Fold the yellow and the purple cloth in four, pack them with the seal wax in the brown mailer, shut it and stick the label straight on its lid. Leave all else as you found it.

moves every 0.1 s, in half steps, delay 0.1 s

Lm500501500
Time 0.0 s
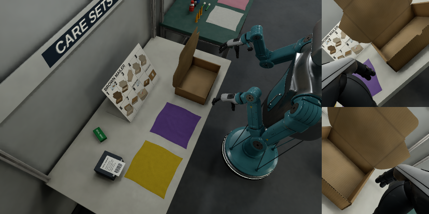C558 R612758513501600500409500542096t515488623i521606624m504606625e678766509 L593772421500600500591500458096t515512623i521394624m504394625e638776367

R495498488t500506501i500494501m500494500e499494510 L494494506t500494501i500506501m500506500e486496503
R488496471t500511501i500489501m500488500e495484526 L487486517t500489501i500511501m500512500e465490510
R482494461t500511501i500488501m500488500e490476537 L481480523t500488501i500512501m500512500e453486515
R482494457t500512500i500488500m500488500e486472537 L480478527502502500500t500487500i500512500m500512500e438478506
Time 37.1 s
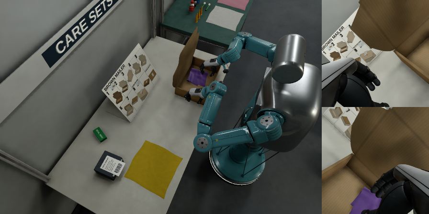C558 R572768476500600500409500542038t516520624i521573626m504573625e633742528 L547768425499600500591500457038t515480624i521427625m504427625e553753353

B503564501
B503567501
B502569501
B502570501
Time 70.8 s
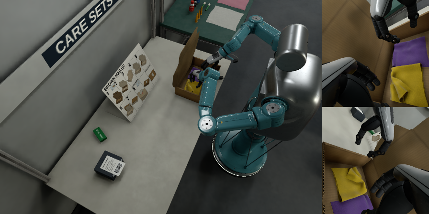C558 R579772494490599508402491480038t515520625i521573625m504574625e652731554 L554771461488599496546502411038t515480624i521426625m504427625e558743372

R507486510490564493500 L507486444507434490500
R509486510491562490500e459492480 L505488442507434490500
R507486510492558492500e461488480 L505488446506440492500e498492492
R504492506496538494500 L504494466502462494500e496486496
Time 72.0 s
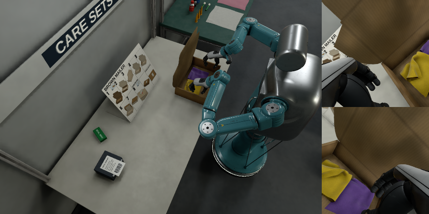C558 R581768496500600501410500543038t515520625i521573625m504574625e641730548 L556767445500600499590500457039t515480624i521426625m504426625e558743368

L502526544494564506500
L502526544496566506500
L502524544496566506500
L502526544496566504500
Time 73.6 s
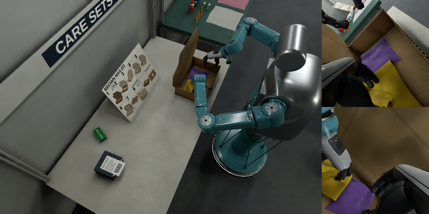C558 R581768496500600501410500543038t515520625i521573625m504574625e641730549 L555797473486599499486497401053t515488624i521419625m504419625e560750379

L500518500
hold
L500500500
hold
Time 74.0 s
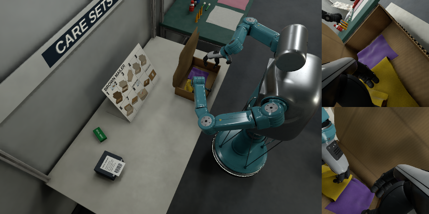C558 R581768496500600501410500543038t515520625i521573625m504574625e641730549 L555801474486599499486497401053t515488624i521419625m504419625e561752379

Lt500496500i500503500m500503500
Lt500494500i500505500m500505500
L498498498t500494500i500505500m500505500
L496498498t500495500i500505500m500505500
Lt500496500i500505500m500505500
L498500500t500497500i500505500m500505500
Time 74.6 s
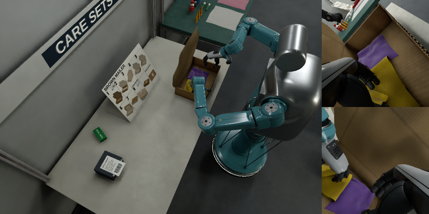C558 R581768496500600501410500543038t515520625i521573625m504574625e641730549 L555801473486599499486497401042t515482624i521424626m504424625e561752379

L498498500t500497500i500505500m500505500
L498498500t500496500i500506500m500505500
Lt500496500i500506500m500505500
L498500498t500496500i500506500m500505500
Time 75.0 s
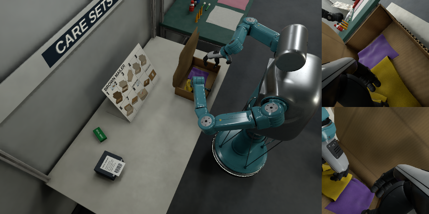C558 R581768496500600501410500543038t515520625i521573625m504574625e641730549 L554801473486599499486497401032t515478624i521431626m504430625e561752379

Lt500496500i500506500m500505500
Lt500496500i500506500m500505500
Lt500496500i500506500m500505500
Lt500496500i500506500m500505500
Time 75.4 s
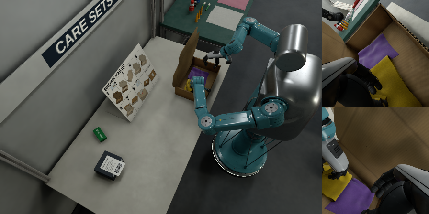C558 R581768496500600501410500543038t515520625i521573625m504574625e641730549 L554801473486599499486497401020t515473624i521438626m504437625e561752379

Lt500495500i500506500m500505500
Lt500495500i500506500m500505500
Lt500495500i500507500m500506500
Lt500495500i500507499m500506500
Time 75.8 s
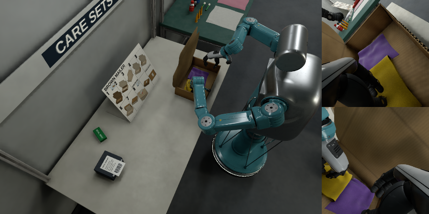C558 R581768496500600501410500543038t515520625i521573625m504574625e641730549 L554801473486599499486497401009t515468624i521445626m504443626e561752379

Lt500495500i500506499m500506500
Lt500495500m500506500
Lt500495500m500506499
Lt500494500
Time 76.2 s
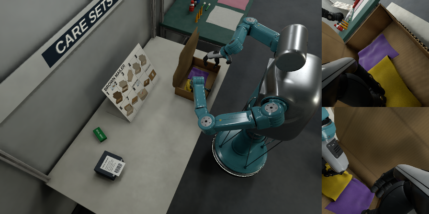C558 R581768496500600501410500543038t515520625i521573625m504574625e641730549 L554801473486599499486497401000t515464625i521453625m504450626e561752379

L498500500t500492500
L490496501498490506500t500491499m500501500
L482492501497478514500
L480490499495474516500t501483493i499509496m501506497
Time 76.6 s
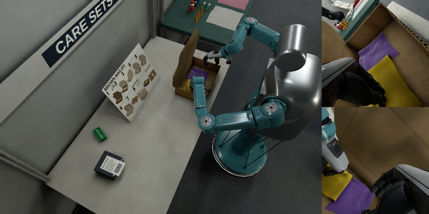C558 R581768496500600501410500543038t515520625i521573625m504574625e641730549 L553800473484599498489496401000t515461626i521452625m504452626e561751379

L478492497497474516500t503472487i497517492m501510494
L476494497497476516500t504464481i496522488m501513492
L476496497497478514500t505465482i496520489m502512493
L476498497499478514500t506467483
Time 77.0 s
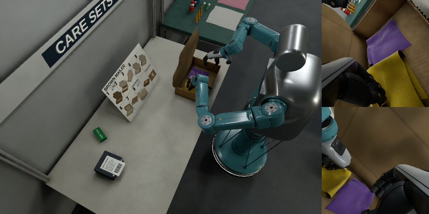C558 R581768496500600501410500543038t515520625i521573625m504574625e641730549 L548799472474596491508493401000t513458625i522454624m503453625e561751380

L476502495499478514500
L476506495499480514500
L476506497501482512500
L486504499500490508500
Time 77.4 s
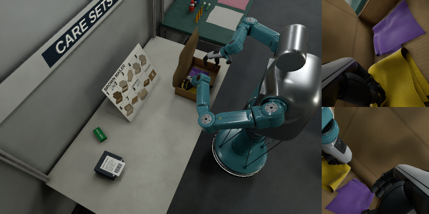C558 R581768496500600501410500543038t515520625i521573625m504574625e641730549 L542799471466593486524494403000t513457624i521454624m503453625e561752382

L494502498
hold
hold
L498500502
L498500504t505474487i498514492m502507495
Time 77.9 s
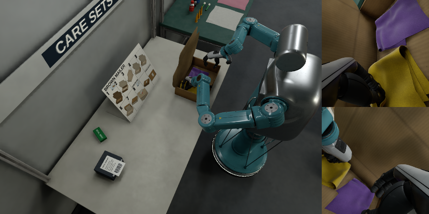C558 R581768496500600501410500543038t515520625i521573625m504574625e641730549 L540799471464592484529495404000t513457624i521454624m503453625e562753383

L496498504t504492495i499499498m501496498e496492506
L496496504t502510500i501485501m500488501
L496494504t501516501i501486501m499485500
L496492504t501518501i500487501m499484500
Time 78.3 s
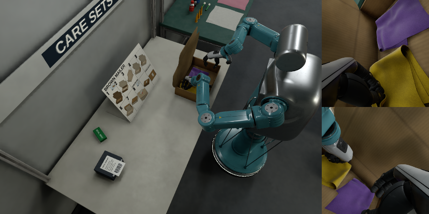C558 R581768496500600501410500543038t515520625i521573625m504574625e641730549 L539799472464592484529495404000t515457623i521448625m504448625e561752384

L496482502t500510501m500491500
L498472502t500503500m500497500
L502466502500500498500t500499500
L508466502502500496500
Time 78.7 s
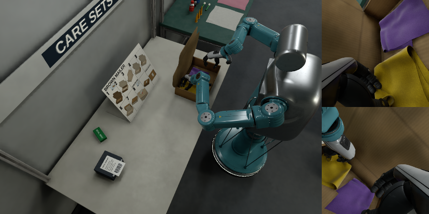C558 R581768496500600501410500543038t515520625i521573625m504574625e641730549 L539795473464592485529495404024t515473625i521435626m504433625e561750384

L524470503507502488500
L540474504511504481500
L550478505513504475500
L552484505513504475500
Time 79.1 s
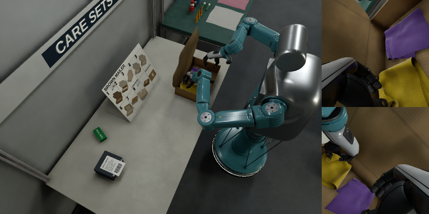C558 R581768496500600501410500543038t515520625i521573625m504574625e641730549 L544789473471595489527497404022t515472624i521435626m504434625e560749383

L534490504509502483500
hold
hold
hold
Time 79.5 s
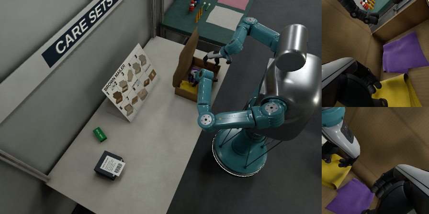C558 R581768496500600501410500543038t515520625i521573625m504574625e641730549 L552786474482598496525501403022t515472624i521435626m504434625e560750381

L494528492503500488500
L485552487507500476500
L483558485507500476500
L489550491505500482500
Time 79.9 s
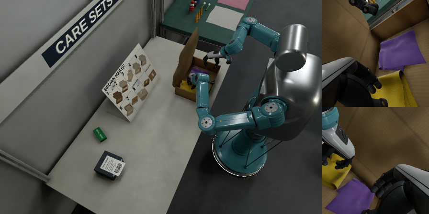C558 R581768496500600501410500543038t515520625i521573625m504574625e641730549 L550793473493600498525500403022t515472624i521435626m504434625e561752379

L496542494501500490500e506510492
L500534498
L500520498
hold
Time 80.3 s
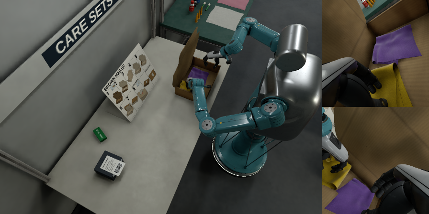C558 R581768496500600501410500543038t515520625i521573625m504574625e641730549 L550802472500600500525500403022t515472624i521435626m504434625e563755377

hold
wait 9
L502502500
hold
L502502502
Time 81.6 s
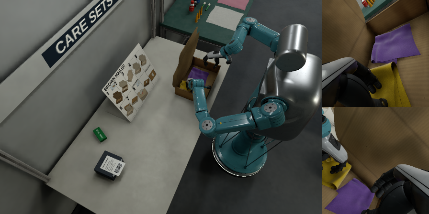C558 R581768496500600501410500543038t515520625i521573625m504574625e641730549 L550802472500600500525500403022t515472624i521435626m504434625e563756376

L502502504
L506502506
L510502507
L513502509
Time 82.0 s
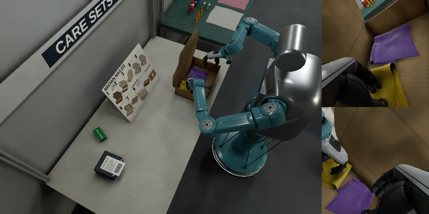C558 R581768496500600501410500543038t515520625i521573625m504574625e641730549 L551803473500600500525500403022t515472624i521435626m504434625e563756377

L513502509
L513500511
L513500511
L513502511
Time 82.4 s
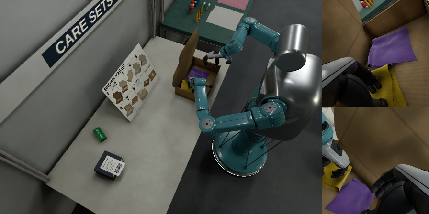C558 R581768496500600501410500543038t515520625i521573625m504574625e641730548 L553803475500600500525500403022t515472624i521435626m504434625e564757379

L513502509
L511502509
L510502507
L506502506
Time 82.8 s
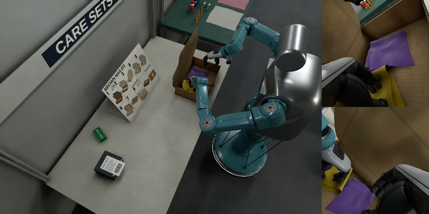C558 R581768496500600501410500543038t515520625i521573625m504574625e641730548 L556803477499600500525500403022t515472624i521435625m504434625e564758381

hold
hold
hold
L500482500t500506500i500493500m500495500
L500462498t501514500i500485499m500489500
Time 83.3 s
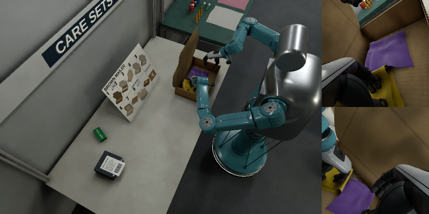C558 R581768496500600501410500543038t515520625i521573625m504574625e641730548 L556803477500600500525500403022t515472624i521435625m504434625e564758381

L498452500502508504500t500512500i500488500
L496454502502518508500t500506500i500494500
L496454504503528512500
L494456508505536516500i500501500
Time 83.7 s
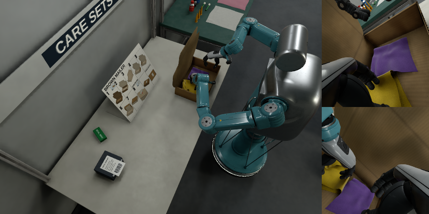C558 R581768496500600501410500543038t515520625i521573625m504574625e641730549 L556794477497600501519501402045t515484624i521422625m504424625e562754381

L493456510505540518500
L490458509505538516500
L494472506503524510500
hold
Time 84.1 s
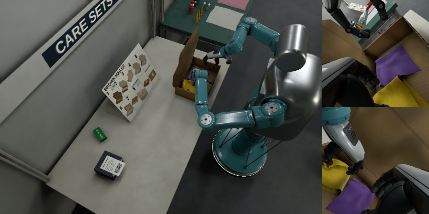C558 R581768496500600501410500543038t515520625i521573625m504574625e641730549 L554785479486599507492505400045t515483624i521423625m504423625e560748381

L500500500
L500500500500500500500
R500500500500496500500t500504500i500498500m500498500 Lt500497500i500503500m500502500
R498506498502472502500t500505499m500499500 L496500504500502502500t500495500i500505500m500505500
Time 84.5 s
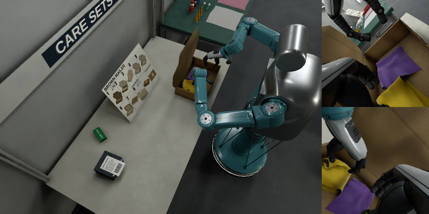C558 R581768496500600501410500543038t515520625i521573625m504574625e641730549 L554784480484598507488506401045t515483624i521423625m504423625e559748382

R494510496506448504500t501514497i499492499m500496499 L490502509t500495500i500505500
R494512496508436504500t500501500i500497500m500497500 L489502513498502502500t500495500i500505500m500505500
R492512496508434504500t500507499i500495499 L487502513498504502500t500499500i500501500m501500500
R492512496506434504500t499495502i500502501m500500501 L487502511498504502500t500492498i500505499m500502499
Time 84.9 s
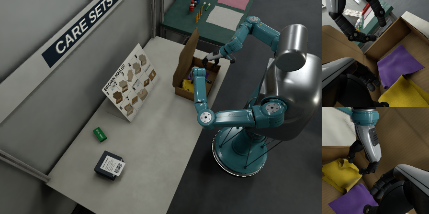C558 R580770496498600505400497507025t516528623i521568625m504570625e647731552 L552784481483598507486505401033t515478624i521429625m504429625e559747383

R494512496506434506500t500496501m500499501e535492516 L486502509498504502500t500499500i500502500m500502500
R494512496508432506500 L489502511t500494499i500504499m500502500
R494512496508432504500t500498500m500499500 L489504511498502502500t501487497i500508498m500505499
R494512496506434504500 L489504511498502502500t500499500i500501500m500500501
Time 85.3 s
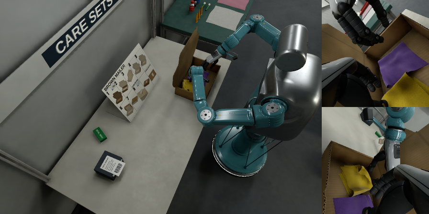C558 R578773495491599508409495458029t515525625i521569626m504569626e654730555 L549784484482598506484503401026t515473624i521433625m504431625e559746386

R494514496506434506500 L489502511498504502500t500505501i500496501
R494514496508434506500 L489500511498504502500m500498501
R492514496508434504500 L489502511498502502500i500497501
R490514497508434504500 L489504511498502502500
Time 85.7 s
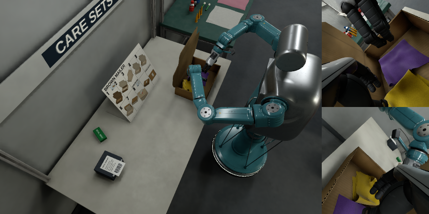C558 R577776495484598508439496421029t515524625i521569626m504569625e654730555 L547785486481598505481501402028t515474624i521431625m504431626e560745390

R490516497508438504500 L489506511498504502500
R482528493506452504500 L491512511
R471540486504468502500 L495518512500502502500
R461552482502484502500 L499528514
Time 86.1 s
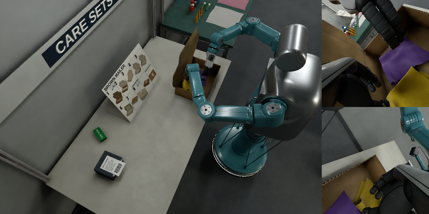C558 R573780494480598505474499403029t515524625i521569626m504569625e648732552 L545787488480598504479500402029t515475624i521431626m504431625e560745393

R457558478e456522468 L503532514
R461558480 L505534512
R467550484 L503532510
R481544489 L502532506
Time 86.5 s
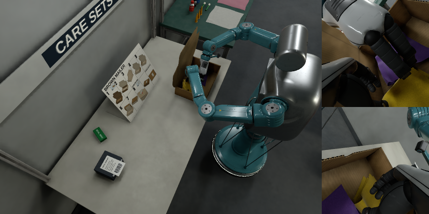C558 R564792489479598504479500402029t515524625i521569626m504569625e639738545 L545793491479598505479500402029t515475624i521431626m504431625e562748396

R490538495 L500530504
R498536496 L500530502
R500532496 L500530500
R500520498 L500518500
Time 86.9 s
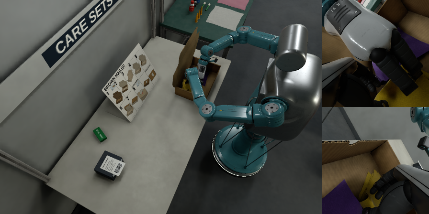C558 R562800488479598505479500402029t515524625i521569626m504569625e637742542 L545800492479598505479500402029t515475624i521431626m504431625e564751397

hold
hold
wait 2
R500496502500500498500t500505500i500494500m500495500 L498500500t500496500i500505500m500505500
R498494504 L496500498t500495500i500506500
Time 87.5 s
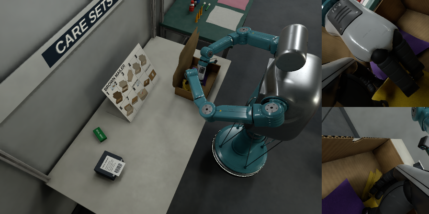C558 R562802488479598505478500402029t515524625i521569626m504569625e637744541 L545801492479598505479500402029t515475624i521431626m504431625e564752397

R498496504t500505500i500493500m500495500 L498500500i500506500m500505500
R500498504t500505500i500493500m500495500 L498500502t500496500i500506500m500506500
Rt500504500i500493500m500495500 L500500504t500497500i500506500m500505500
R500500504t500505500i500493500m500495500 L500500506t500497501i500506500m500506500
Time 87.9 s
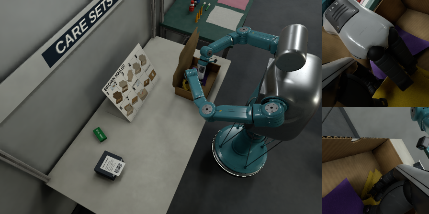C558 R562801489480598505478500402017t515530625i521562626m504563626e637743542 L545802492479598505479500402018t516470624i521437626m504437626e564752398

R500500504t500505500i500493500m500494500 Lt500497500i500506499m500506499
R502500506t500505500i500492499m500494500 L500500506t499496500i500507500m500506500
Rt500505500i500492499m500494500 Lt499494500i500506500m500505500
R502500504t500506499i500493498m500494499 Li500506500m500505500
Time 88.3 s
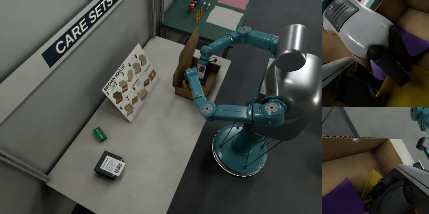C558 R562801489479598504478500402004t516535625i521554626m504556626e637743542 L545802493479598505479500402007t516467625i521445626m504444625e565751399

R500500502t500507499m500494499 L500500500t500494500i500507499m500506500
Rt500504499i500497499m500494499 Lt500493499i500507498m500506500
Rt500506498i500497499m500498499 Lt500495499i500504499m500501500
Rt501519494i499489496m500495497 Lt501483494i498512495m500505496
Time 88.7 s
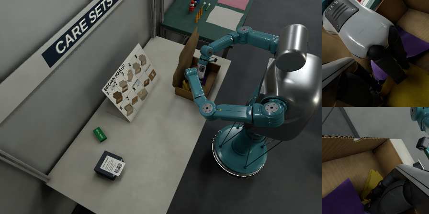C558 R563801490479598504478500402002t515534626i521550626m504551626e637743542 L545801493479598505479500402001t515464626i522449626m504449627e565751399

Rt503530488i497482492m501491495 Lt502472488i497520491m501510494
Rt504538482i496477488m501488493 Lt504464482i496525487m501512493
hold
Lt504465483
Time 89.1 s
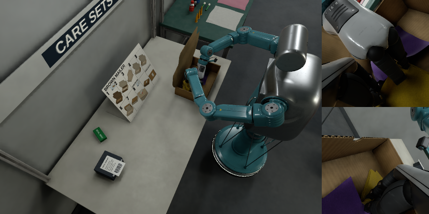C558 R562801490479598504478500402001t515535625i523549625m503551626e637743542 L545801493479598505479500402000t515462625i521450626m504452625e565751399

hold
hold
R502490496502502500500 L500488496498502500500e494488494
R505476490502504502500 L501476490498504502500e487484489
R505468486500506502500 L503466488500506502500e487484483
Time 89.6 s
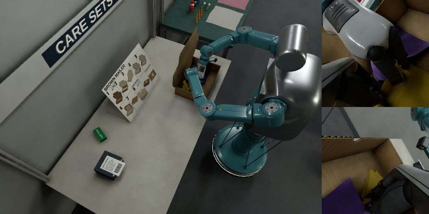C558 R563801490480598505478500402000t515535625i522550626m501551625e637743542 L545801493479598504478500402000t516462625i522450626m503453624e564751399

R505468484500508502500 L503464488502506502500
R503468482500508502500 L501464488500506502500
R505470484500506502500 L501466488500506502500
R503480490 L500476492
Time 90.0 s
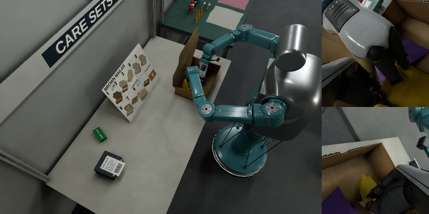C558 R563794486478597507473500404000t514535625i522550626m501551625e637739544 L546794490478597505474500403000t515461625i522450626m503453624e562748395

R502492496 L500490496500502500500
L498498500
hold
hold
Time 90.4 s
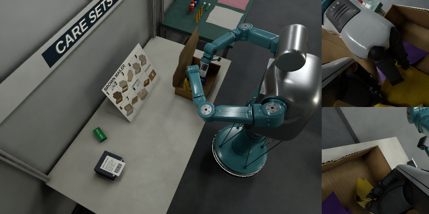C558 R564791485477597507472500404000t514535625i522550626m501551625e637738544 L546791489478597506472500404000t515461625i522449626m503453624e561746394

R503488490500506500500 L502486494500506502500
R503466476500514500500e494474502 L505466484500514502500
R504452468502518500500 L507452478502518502500
R502448466502518502500 L507448476502518502500
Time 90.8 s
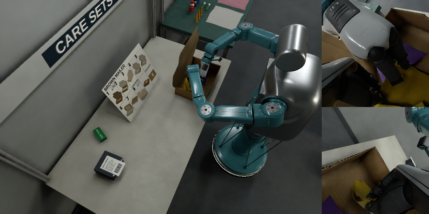C558 R564788483478597508467500406000t514535625i522550626m501551625e637736544 L547788488478597507468499405000t515461625i522449626m503453624e560745393

R500448468500514502500 L503448476500514502500
R496444470500510502500 L499446476500510502500
R496444470 L497444476502506502500
R498444470500502502500 L497442476
